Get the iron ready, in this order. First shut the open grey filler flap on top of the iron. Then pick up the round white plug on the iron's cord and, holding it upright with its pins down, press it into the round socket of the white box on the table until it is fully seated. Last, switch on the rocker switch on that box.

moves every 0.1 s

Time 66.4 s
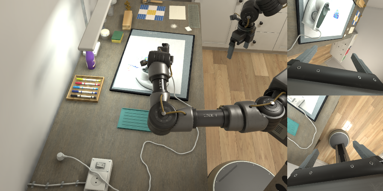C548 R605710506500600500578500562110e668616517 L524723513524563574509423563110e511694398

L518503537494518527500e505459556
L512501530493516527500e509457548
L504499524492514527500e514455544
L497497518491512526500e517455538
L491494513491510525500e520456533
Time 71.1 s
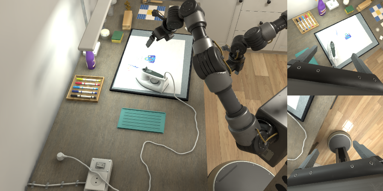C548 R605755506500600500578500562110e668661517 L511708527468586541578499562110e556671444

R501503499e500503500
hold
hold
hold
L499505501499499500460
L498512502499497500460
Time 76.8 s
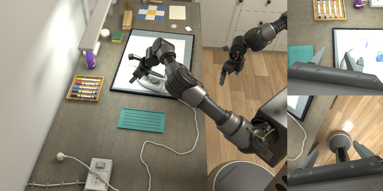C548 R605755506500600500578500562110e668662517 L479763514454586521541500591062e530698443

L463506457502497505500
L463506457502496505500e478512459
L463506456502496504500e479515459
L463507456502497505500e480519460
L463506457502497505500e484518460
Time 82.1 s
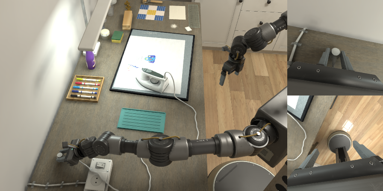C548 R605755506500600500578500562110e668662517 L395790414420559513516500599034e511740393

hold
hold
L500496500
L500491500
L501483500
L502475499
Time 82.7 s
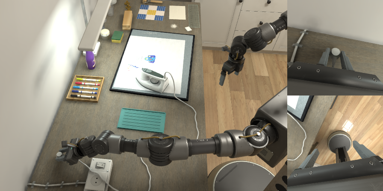C548 R605755506500600500578500562110e668662517 L395787414420559513516500599034e512738393

L506467496
L510461493
L518459487500499500500
L525460482
L532466476500499500500
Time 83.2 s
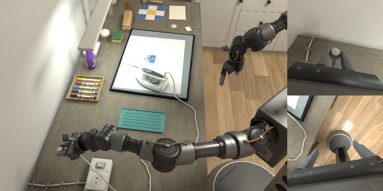C548 R605755506500600500578500562110e668662517 L402768410420558512515500599034e515728379

L536473473500498501500
L541483469
L544491467500498500500
L544499467500498500500
L542503468500498500500
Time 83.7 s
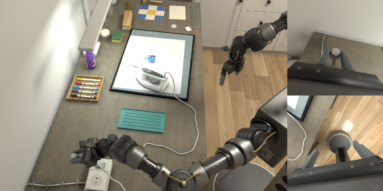C548 R605755506500600500578500562110e668662517 L422760395419557510512500599034e526738353

L537506472500498500500
L531507477
L522506484500499500500e512522486
L514505489e507517494
L507503495500499500500e503508498
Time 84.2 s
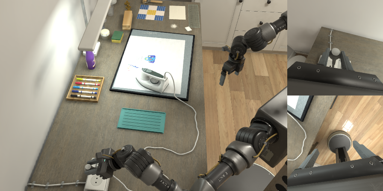C548 R605755506500600500578500562110e668661517 L436763385418556508510500599034e534751343

hold
hold
hold
hold
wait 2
L502504499
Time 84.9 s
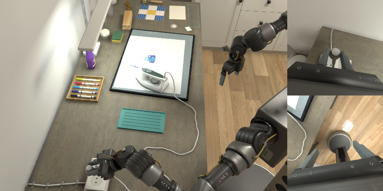C548 R605755506500600500578500562110e668661517 L437763385418557508510500600034e534752343

L505509497
L508517495
L510522494500501499500
L510523494
L507520495
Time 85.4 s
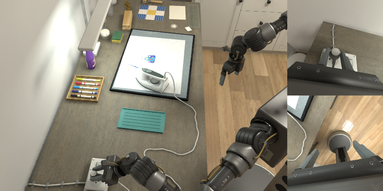C548 R605755506500600500578500562110e668661517 L441773382418557508510500599034e539758340

L504516498e506512497
L502512500
L501510500
L501510500
L501507500
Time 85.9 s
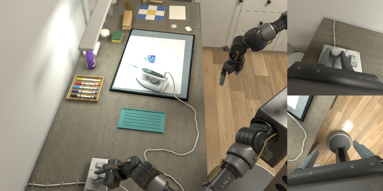C548 R605755506500600500578500562110e668662517 L441779382418557508510500599034e541762338

L500504500
L500504500
hold
hold
L500506499
L500509499
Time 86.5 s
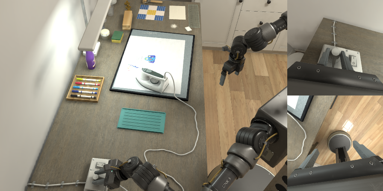C548 R605755506500600500578500562110e668662517 L442779382418556509511500599034e542762338

L500513499
L500516499
L500516499
L500519499e502506500
L500520499
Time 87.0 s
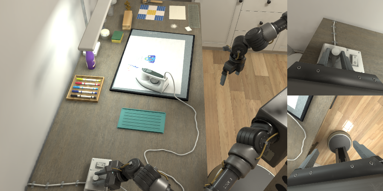C548 R606755506500600500578500562110e668661517 L442782382416554509511500599034e543764337

hold
L500511499
L500507499
L500502499
L500499499
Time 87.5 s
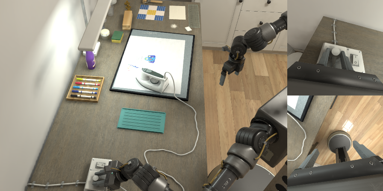C548 R605755506500600500578500562110e668662517 L441782382418557509511500599034e543764337

L500498500
hold
hold
hold
L501498500500500500520
hold
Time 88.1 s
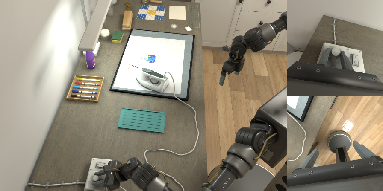C548 R605755506500600500578500562110e668662517 L441782382419558509511500599034e542763338

hold
hold
hold
L500501500
L500500500
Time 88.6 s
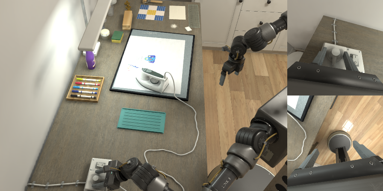C548 R605755506500600500578500562110e668662517 L442782382419558509511500599054e542763338

L500497500
L500493500
L500487500
L500483500
L500483500e494496505
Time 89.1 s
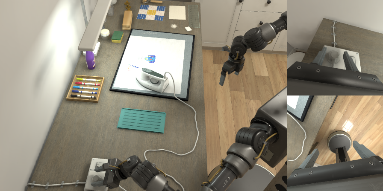C548 R605755506500600500578500562110e668662517 L441776382419558509511500599054e541761338

L501487500e496497503
L500493500e498498501
hold
hold
hold
L501499505499501498460
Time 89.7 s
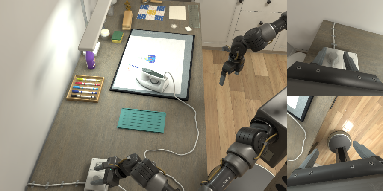C548 R605755506500600500578500562110e668662517 L441774382419558509511500599054e540760339

L501499512499503496460
L500499522499506493460
L499501529498508490460
L499502531498509489468
L500505529498508489500
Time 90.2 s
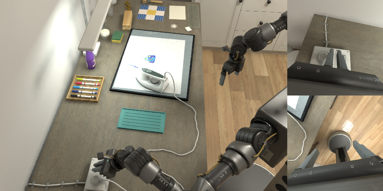C548 R605755506500600500578500562110e668662517 L441774393428568515521500598005e533749345

L501510522498506492500
L500515516499504495500
L500518511500503497500
L500517508
L500514504
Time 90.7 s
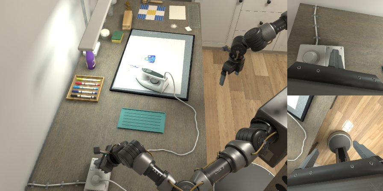C548 R605755506500600500578500562110e668662517 L441781401436574519528500596000e529744349

L501510502
L501507500
hold
L501498499499500499500
L501491499
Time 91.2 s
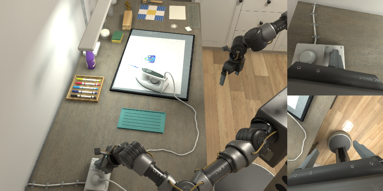C548 R605755506500600500578500562110e668662517 L440783401435574519528500596000e529744348

L501481500
L501474500
L501476500
L500484500
L499492500
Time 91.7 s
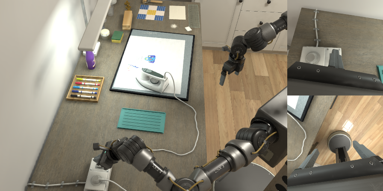C548 R605755506500600500578500562110e668662517 L441774401436574519528500596000e528741350

L500497500
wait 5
L500500500
hold
hold
hold
hold
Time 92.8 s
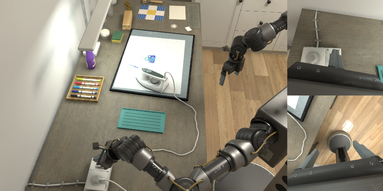C548 R605755506500600500578500562110e668662517 L441773401436575519528500596000e528740351

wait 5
Le500500500
Le500500500
Le500500500
Le500500500
Le500500500
Le500500500
Le500500500
Le500500500
Le500500500
Le500500500
Le500500500
Le500500500
Le500500500
Le500500500
Le500500500
Le500500500
Le500500500
Le501500498
L501497500500500500540e500499500
L503493500500500500540e500498500
L506486500500500500540e500497500
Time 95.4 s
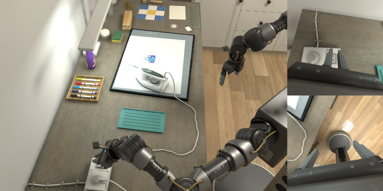C548 R605755506500600500578500562110e668661517 L441772401436574519528500596016e528740351

L512479500500500500540e499496501
Re500502500 L519472501500500500540e512462488
L527468501500500500540e528425479
L537461501499500500540e538408474
L550441504498501503536e546389474
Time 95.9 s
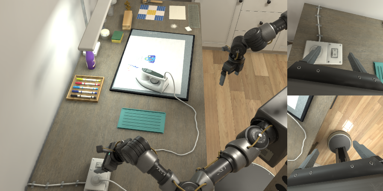C548 R605755506500600500578500562110e668662517 L447773397438576520524494597095e530741347

L561420513e550373478
L568408524e548369486
L568404537e543371496
L562413548e535379508
L552431553e525398516
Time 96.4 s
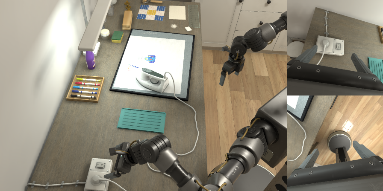C548 R605755506500600500578500562110e668662517 L459760389435574518519493598110e545722335

L538454549492510502500e514427519
hold
L505497510
hold
hold
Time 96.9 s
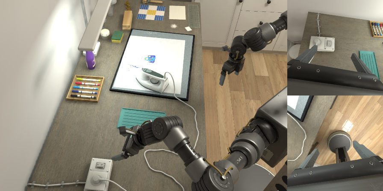C548 R605755506500600500578500562110e668662517 L468748402436574518528500596110e548704341

L500500499
L501498501
L501499500
hold
hold
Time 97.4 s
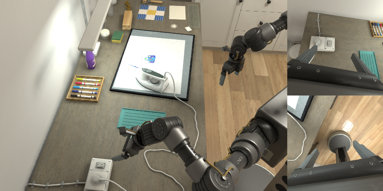C548 R605755506500600500578500562110e668662517 L468748402436574519528500596110e548704340

hold
hold
hold
hold
hold
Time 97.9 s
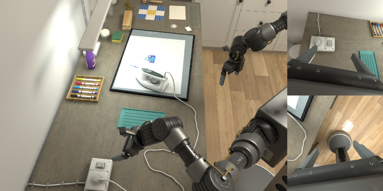C548 R605755506500600500578500562110e668662517 L468748402436574519528500596110e548704340

hold
hold
hold
L500499500
hold
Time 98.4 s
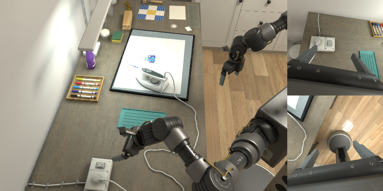C548 R605755506500600500578500562110e668662517 L468748402436574519528500596110e548704340

hold
hold
hold
hold
hold
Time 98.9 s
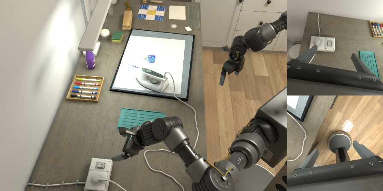C548 R605755506500600500578500562110e668662517 L468748402436574519528500596110e548704340

done
